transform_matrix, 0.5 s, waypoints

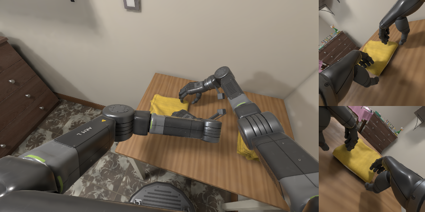R 576 -90 47, 0 17 -98, -2 98 17, 47, tips 15 16 124, 21 78 125, 4 78 125, -13 78 122, -27 80 109. L 436 -64 47, 22 3 -98, -67 -72 -17, 46, tips 15 -16 124, 21 -78 125, 4 -77 125, -13 -78 122, -28 -80 109. Base. Camera 73 7 646, 60 7 -80, 12 -99 0
right matrix: -1.000 -0.016 0.001 0.576 -0.015 0.985 0.174 -0.090 -0.004 0.174 -0.985 0.047; gripper: 0.047; thumb: 0.015 0.016 0.124; index: 0.021 0.078 0.125; middle: 0.004 0.078 0.125; ring: -0.013 0.078 0.122; little: -0.027 0.080 0.109
left matrix: 0.712 -0.668 0.217 0.436 -0.689 -0.724 0.034 -0.064 0.134 -0.174 -0.975 0.047; gripper: 0.046; thumb: 0.015 -0.016 0.124; index: 0.021 -0.078 0.125; middle: 0.004 -0.077 0.125; ring: -0.013 -0.078 0.122; little: -0.028 -0.080 0.109
base: 0.000 0.000 0.000

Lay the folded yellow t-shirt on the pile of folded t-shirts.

right matrix: -1.000 -0.024 -0.002 0.576 -0.024 0.984 0.175 -0.090 -0.002 0.175 -0.985 0.022
left matrix: 0.714 -0.666 0.217 0.436 -0.687 -0.726 0.033 -0.064 0.136 -0.173 -0.976 0.022; gripper: 0.047; index: 0.021 -0.077 0.125; middle: 0.004 -0.078 0.125
